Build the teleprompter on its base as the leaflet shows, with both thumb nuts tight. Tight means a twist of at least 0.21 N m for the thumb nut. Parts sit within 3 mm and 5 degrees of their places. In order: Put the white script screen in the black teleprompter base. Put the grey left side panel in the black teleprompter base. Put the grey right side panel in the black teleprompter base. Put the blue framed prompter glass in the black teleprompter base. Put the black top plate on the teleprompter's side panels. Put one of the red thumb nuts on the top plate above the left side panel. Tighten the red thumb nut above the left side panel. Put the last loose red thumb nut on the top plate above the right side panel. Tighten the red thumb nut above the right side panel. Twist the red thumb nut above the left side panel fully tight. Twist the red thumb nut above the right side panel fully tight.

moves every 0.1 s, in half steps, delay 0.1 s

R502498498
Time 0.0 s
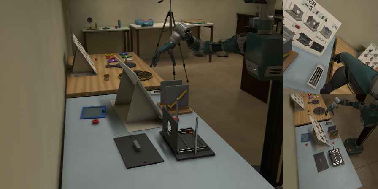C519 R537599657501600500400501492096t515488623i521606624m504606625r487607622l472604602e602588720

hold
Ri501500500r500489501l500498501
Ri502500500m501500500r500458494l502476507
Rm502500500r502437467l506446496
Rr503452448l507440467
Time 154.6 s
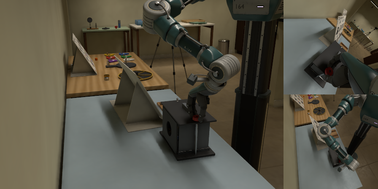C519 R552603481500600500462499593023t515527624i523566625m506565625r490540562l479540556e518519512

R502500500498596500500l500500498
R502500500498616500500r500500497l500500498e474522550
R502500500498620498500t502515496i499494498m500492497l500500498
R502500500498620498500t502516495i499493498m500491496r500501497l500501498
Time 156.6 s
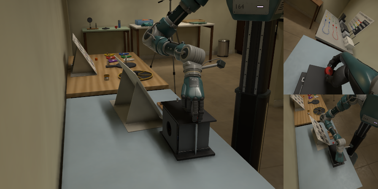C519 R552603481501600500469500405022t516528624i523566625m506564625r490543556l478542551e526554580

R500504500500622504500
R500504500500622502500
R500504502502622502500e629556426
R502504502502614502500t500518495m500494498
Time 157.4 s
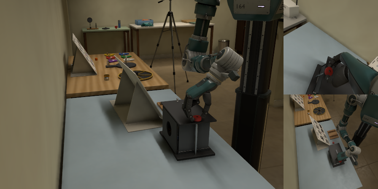C519 R552603481500600499400500493022t514527624i523565625m506563625r490543556l478542551e562572563

Rt501513497i499494498m500495498
Rt500505499i500498499m500498499
Rt500499500i500501500m500501500
Rt500499500i500502500m500501500
Rt500499500i500502500m500502500
R502500500t500499500i500503500m500503500
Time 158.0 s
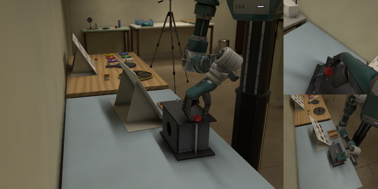C519 R552603481500600500400500493026t514525624i523566625m506564625r490543556l478542551e562572563

Rt500496499i500505500m500507500r500499501l500499501
Rt501495499m500507500r500499502l500500503
Rt501496500r500498506l500499504
Rt501500500r500499504
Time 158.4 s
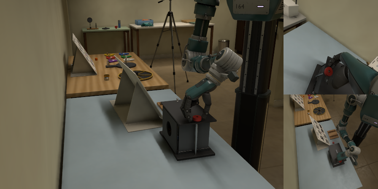C519 R551603481500600500400500493036t514520624i523571625m506571625r490542557l478541553e562572563

R504498500500492500500t500501501r500499507l501498504
R502500498500454500500r500499505
R500500498500412500500r500499503l501499503e409474563
R500498500500388500500r500500502
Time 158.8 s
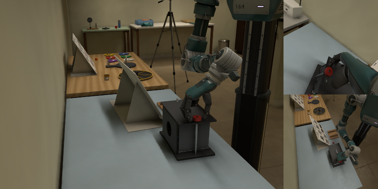C519 R552603480500600500404500473037t515521625i523572625m506572625r490540565l479539558e554570569

R500500502500384500500i500501501r500500501e373440570
R504498500500382500500l500500501
R504498500500382500500
R504498500500382498500t500501500
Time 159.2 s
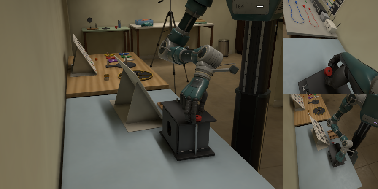C519 R552603481499600501453500411037t515521625i523573626m506573625r490540566l479539559e529557580

R502498500500384498500e385400497
R502498500500392498500
R500496498500400498500
R502496498500406498500
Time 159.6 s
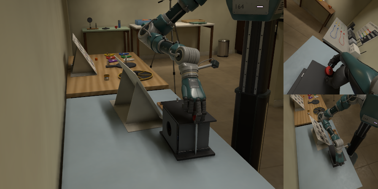C519 R552604481499600501530501404036t515522625i523573626m506573625r490540566l479539560e510539576

R504496498500406498500e442420430
R504496498500406498500e454428419
R500496498500404498500t500499500
R504496498500400498500
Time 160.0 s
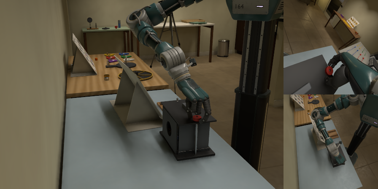C519 R552604481499600500582501442036t515522625i523573626m506573625r490540566l479539560e502527561

R506496500502392498500
R506496500502386500500e516500400
R506498500502382500500
R506498500502382500500
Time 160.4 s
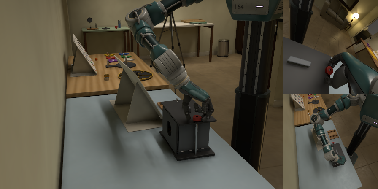C519 R552604481499600499599501514037t515521625i523573626m506573625r490540566l479539560e505527543

R506498500502382500500e534488397
R504498502502382502500
R504498500502382502500
R504498502502382502500e538480421
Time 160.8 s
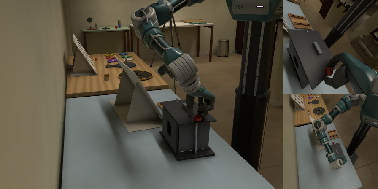C519 R552604481500600499557500582037t515521625i523573626m506573625r490540566l479539560e511525524

R504498500502382502500
R502498500500384504500
R502500500500414502500
R502498500500458502500
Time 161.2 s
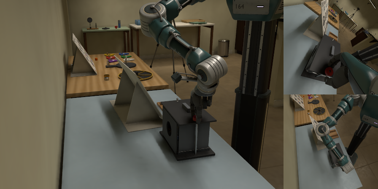C519 R552603481500600499480501598037t515521625i523573626m506573625r490540566l479539560e517521514

hold
hold
Rt500502500i500497500m500499500
Rt500506500i500493500m500495500
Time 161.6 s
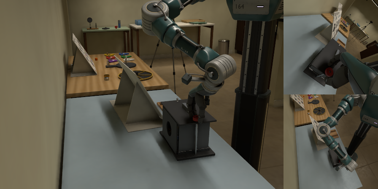C519 R552603481500600500471500596037t515521625i523572626m506572625r490540566l479539560e517520513

hold
Rt500505500i500493500m500495500
Rt500501500i500493500m500495500
Ri500498499m500495500
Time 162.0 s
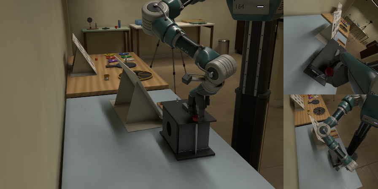C519 R552603481500600500471500596026t515526625i524565626m506567625r490540566l479539560e517520513

Rt500504499i500496499m500499500
Rt501512497i499494498m500498498r500500498l500500499
R504500500t501518495i499491497m500495497r500500497l501500497
Rt501519495i498489497m499493497r500500497
